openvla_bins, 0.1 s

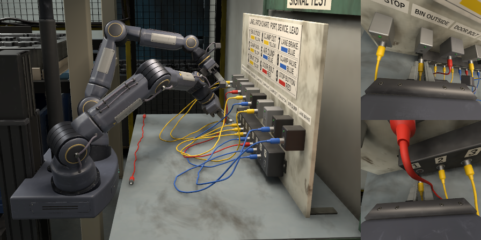R 191 -3 1692, 63 65 42, 4 51 -86, 14. L 187 -150 1725, 65 76 4, 4 1 -100, 13. Base. Camera 532, 0 -96 -28

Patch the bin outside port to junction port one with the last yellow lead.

133 128 128 128 128 128 1 133 128 128 128 128 128 1 128 128 128
